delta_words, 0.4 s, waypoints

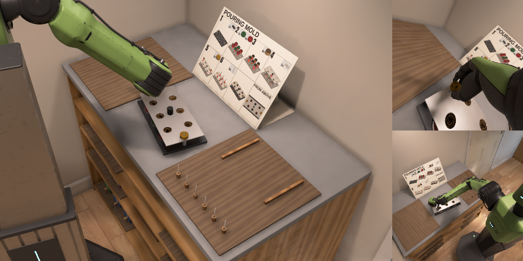R -133 1032 1325, 6 100 7, 57 -9 82, 23, tips 14 27 125, 25 66 126, 6 65 125, -10 43 56. Base. Camera 1120, 1 69 72, 100 -1 0

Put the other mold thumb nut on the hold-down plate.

R down 9 tipaway 0 close 15t501510498i498494498m500496499r500499501 B500500500
